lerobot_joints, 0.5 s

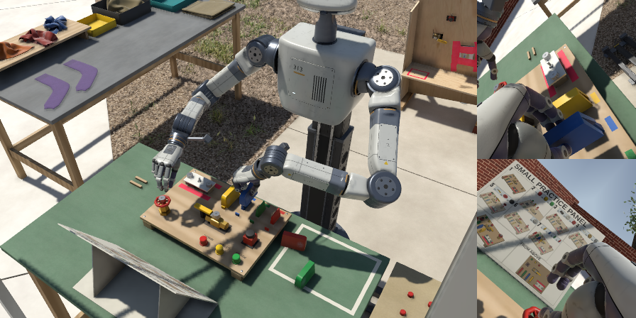R joints 8 45 -13 114 29 -40 20, 587 -276 1005, 48 12 -87, 84 21 50, 30, tips 15 25 125, 24 69 125, 6 69 125, -10 40 66, -22 39 60. L joints 54 24 -67 105 71 -68 -18, 440 -51 979, 0 -1 -100, -3 100 -1, 16, tips 15 -31 124, 23 -62 125, 6 -62 125, -10 -43 56, -22 -42 51. Torso joints 788. Base. Camera 1294 532 2013, -61 -44 -65, -57 82 -3
{"right_j1.pos": 8.1, "right_j2.pos": 45.5, "right_j3.pos": -13.4, "right_j4.pos": 114.2, "right_j5.pos": 28.9, "right_j6.pos": -40.5, "right_j7.pos": 20.2, "right_grip.pos": 31, "right_thumb_x.pos": 15.2, "right_thumb_y.pos": 24.5, "right_thumb_z.pos": 124.5, "right_index_x.pos": 24.1, "right_index_y.pos": 69.4, "right_index_z.pos": 125.4, "right_middle_x.pos": 6.0, "right_middle_y.pos": 69.4, "right_middle_z.pos": 125.5, "right_ring_x.pos": -9.8, "right_ring_y.pos": 39.9, "right_ring_z.pos": 65.9, "right_little_x.pos": -21.5, "right_little_y.pos": 39.2, "right_little_z.pos": 59.8, "left_j1.pos": 54.2, "left_j2.pos": 23.8, "left_j3.pos": -67.2, "left_j4.pos": 104.9, "left_j5.pos": 71.1, "left_j6.pos": -67.8, "left_j7.pos": -18.4, "left_grip.pos": 16, "left_thumb_x.pos": 15.1, "left_thumb_y.pos": -30.8, "left_thumb_z.pos": 124.1, "left_index_x.pos": 23.3, "left_index_y.pos": -61.7, "left_index_z.pos": 125.4, "left_middle_x.pos": 6.0, "left_middle_y.pos": -61.6, "left_middle_z.pos": 125.0, "left_ring_x.pos": -10.3, "left_ring_y.pos": -42.6, "left_ring_z.pos": 56.1, "left_little_x.pos": -22.0, "left_little_y.pos": -42.0, "left_little_z.pos": 50.9, "t1.pos": 788.4, "forward.pos": 0.0, "left.pos": 0.0, "turn_left.pos": 0.0}

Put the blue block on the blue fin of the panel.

{"right_j1.pos": 8.0, "right_j2.pos": 45.6, "right_j3.pos": -13.4, "right_j4.pos": 114.1, "right_j5.pos": 29.1, "right_j6.pos": -40.2, "right_j7.pos": 20.1, "right_grip.pos": 31, "right_thumb_x.pos": 15.4, "right_thumb_y.pos": 24.1, "right_thumb_z.pos": 124.6, "right_index_x.pos": 24.1, "right_index_y.pos": 69.3, "right_index_z.pos": 125.4, "right_middle_x.pos": 6.0, "right_middle_y.pos": 70.2, "right_middle_z.pos": 125.7, "right_ring_x.pos": -9.8, "right_ring_y.pos": 39.8, "right_ring_z.pos": 65.9, "right_little_x.pos": -20.8, "right_little_y.pos": 39.0, "right_little_z.pos": 59.5, "left_j1.pos": 54.1, "left_j2.pos": 20.6, "left_j3.pos": -68.4, "left_j4.pos": 101.2, "left_j5.pos": 71.2, "left_j6.pos": -67.2, "left_j7.pos": -21.3, "left_grip.pos": 1, "left_thumb_x.pos": 15.3, "left_thumb_y.pos": -40.8, "left_thumb_z.pos": 121.1, "left_index_x.pos": 23.0, "left_index_y.pos": -57.4, "left_index_z.pos": 123.9, "left_middle_x.pos": 5.6, "left_middle_y.pos": -56.7, "left_middle_z.pos": 122.8, "left_ring_x.pos": -10.6, "left_ring_y.pos": -42.4, "left_ring_z.pos": 56.0, "left_little_x.pos": -21.4, "left_little_y.pos": -41.5, "left_little_z.pos": 51.2, "t1.pos": 788.4, "forward.pos": 0.0, "left.pos": 0.0, "turn_left.pos": 0.0}
